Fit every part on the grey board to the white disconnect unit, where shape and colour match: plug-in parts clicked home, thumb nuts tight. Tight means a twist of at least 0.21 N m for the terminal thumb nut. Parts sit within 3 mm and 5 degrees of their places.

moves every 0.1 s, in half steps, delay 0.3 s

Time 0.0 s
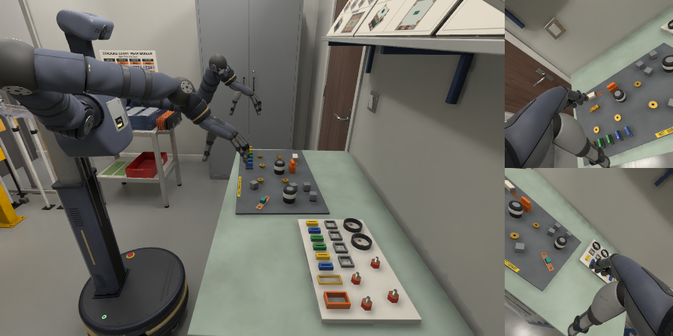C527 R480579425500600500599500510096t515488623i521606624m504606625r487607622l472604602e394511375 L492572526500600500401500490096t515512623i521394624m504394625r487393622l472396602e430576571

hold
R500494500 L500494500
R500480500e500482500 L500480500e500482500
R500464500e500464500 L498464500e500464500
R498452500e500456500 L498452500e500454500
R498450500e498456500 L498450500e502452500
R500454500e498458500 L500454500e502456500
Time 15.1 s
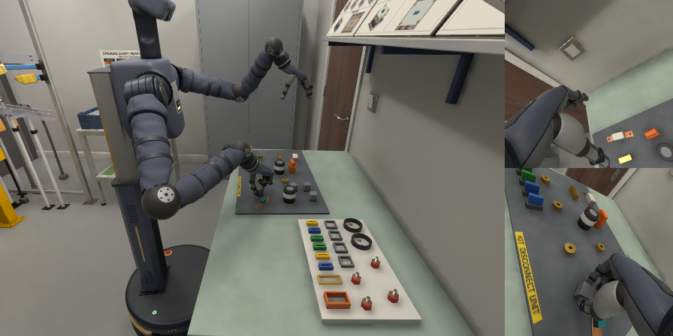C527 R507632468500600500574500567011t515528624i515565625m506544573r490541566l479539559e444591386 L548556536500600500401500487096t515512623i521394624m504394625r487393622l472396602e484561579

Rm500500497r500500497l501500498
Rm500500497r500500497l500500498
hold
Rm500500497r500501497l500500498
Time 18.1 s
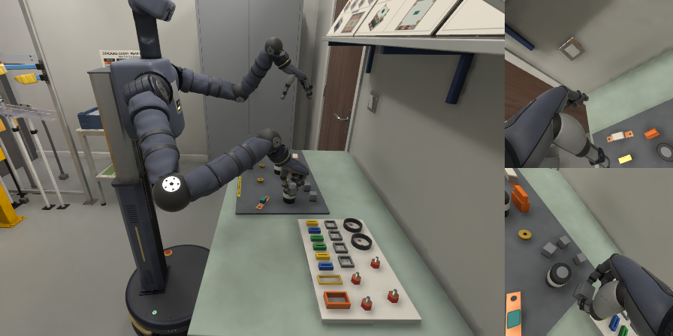C527 R540616440499600501594501534010t516529624i515565625m506545563r490543556l478541551e454583384 L548556536500600500401500487096t515512623i521394624m504394625r487393622l472396602e484561579

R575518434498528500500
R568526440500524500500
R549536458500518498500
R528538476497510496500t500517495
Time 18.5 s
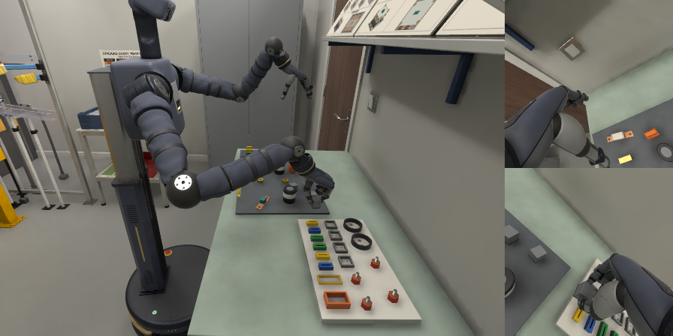C527 R555618426499600501599501515010t516529624i515565625m506545563r490543556l478541551e459584388 L548556536500600500401500487096t515512623i521394624m504394625r487393622l472396602e484561579

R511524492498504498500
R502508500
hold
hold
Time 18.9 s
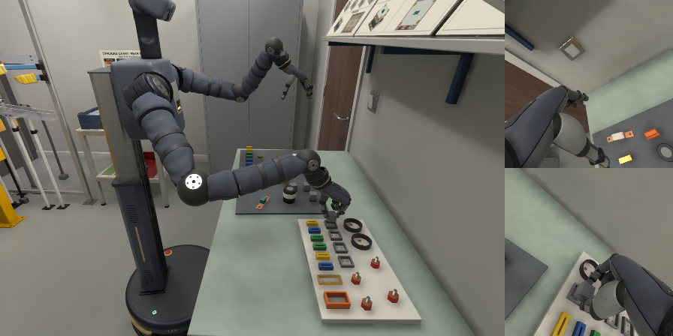C527 R565626418499600501600501504010t515529624i515565625m506545563r490543556l478541551e464585392 L548557536500600500401500487096t515512623i521394624m504394625r487393622l472396602e484561579

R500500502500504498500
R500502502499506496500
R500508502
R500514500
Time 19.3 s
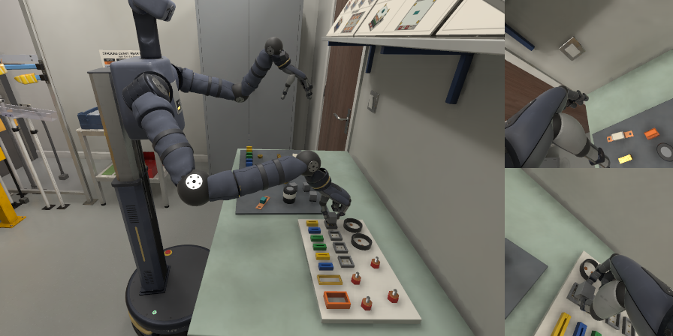C527 R565626418500600501600500502010t515529624i515565625m506545563r490543556l478541551e465586393 L548556536500600500401500487096t515512623i521394624m504394625r487393622l472396602e484561579

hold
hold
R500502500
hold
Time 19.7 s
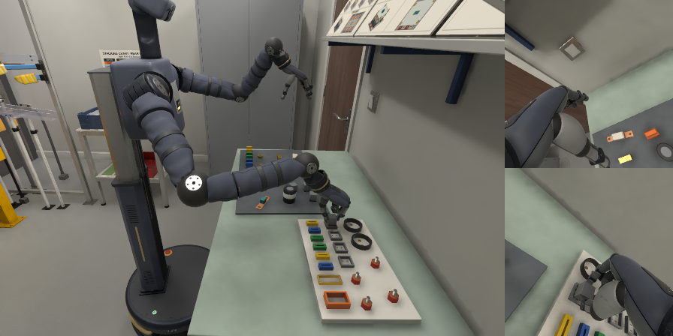C527 R565628418501600501600499501010t515529624i515565625m506545563r490543556l478541551e464587394 L548556536500600500401500487096t515512623i521394624m504394625r487393622l472396602e484561579

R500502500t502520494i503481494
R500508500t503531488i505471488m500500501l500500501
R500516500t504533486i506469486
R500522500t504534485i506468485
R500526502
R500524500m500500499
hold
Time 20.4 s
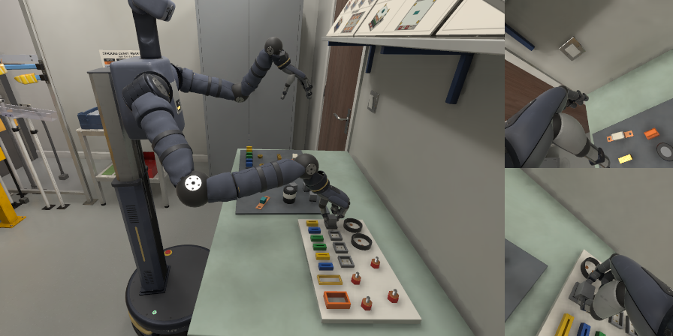C527 R565629418501600501600499501009t515530624i517564625m506545563r490543556l478541551e464587394 L547556536500600500401500487096t515512623i521394624m504394625r487393622l472396602e484561579

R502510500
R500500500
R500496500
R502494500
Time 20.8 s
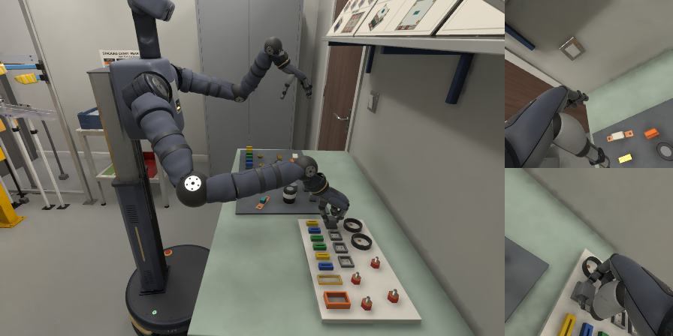C527 R565630418502600501600498501009t514530624i515564625m507545563r490543556l478541551e464588394 L547556536500600500401500487096t515512623i521394624m504394625r487393622l472396602e484561579

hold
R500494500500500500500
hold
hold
